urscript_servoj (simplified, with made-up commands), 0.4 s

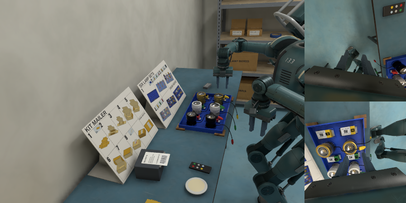R joints 84 51 -79 120 -90 97 -12, 387 -188 942, 0 0 -100, -99 16 0, 40. L joints 70 85 -56 132 -82 102 92, 310 335 980, 0 0 -100, 70 -71 0, 39. Torso joints 356. Base. Camera 576 1215 1605, 16 -87 -47, -99 -13 -10
right: servoj([1.4584, 0.8941, -1.3719, 2.0967, -1.5790, 1.6974, -0.2130])
right: rq_move(162)
left: servoj([1.2170, 1.4789, -0.9766, 2.2978, -1.4341, 1.7726, 1.6040])
left: rq_move(165)
set_torso([0.356])
set_base([0.000, 0.000, 0.0000])

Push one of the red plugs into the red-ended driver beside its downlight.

right: servoj([1.4593, 0.8483, -1.3754, 2.0803, -1.5833, 1.7000, -0.1840])
right: rq_move(155)
left: servoj([1.2136, 1.4799, -0.9797, 2.2971, -1.4375, 1.7682, 1.6014])
